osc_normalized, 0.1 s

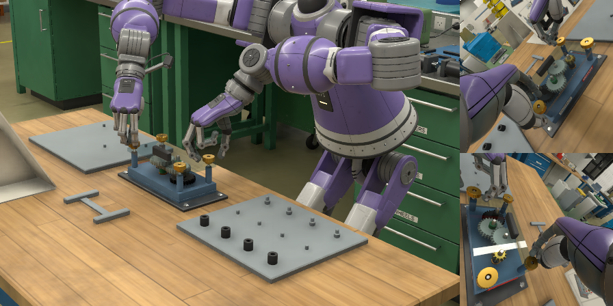R 557 -83 97, 2 1 -100, 70 72 1, 0, tips 14 62 114, 23 57 124, 3 52 122, -11 43 56. L 474 89 97, 1 0 -100, -91 42 0, 37, tips 15 -21 125, 24 -72 125, 6 -73 125, -10 -40 66. Base. Camera 1408 1310 662, -59 -73 -34, -78 63 1

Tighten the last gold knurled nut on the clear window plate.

[0.009, 0.012, 0.015, 0.008, -0.009, 0.002, 1.00, 0.000, 0.000, 0.000, 0.000, 0.000, 0.000, 0.000, 0.000, 0.000, 0.000, 0.000, 0.000, 0.000, 0.000, 0.000, 0.000, 0.000, 0.000, 0.24, 0.000, 0.000, 0.000, 0.000, 0.000, 0.000, 0.000, 0.000, 0.000, 0.000, 0.000, 0.000, 0.000, 0.000, 0.000]
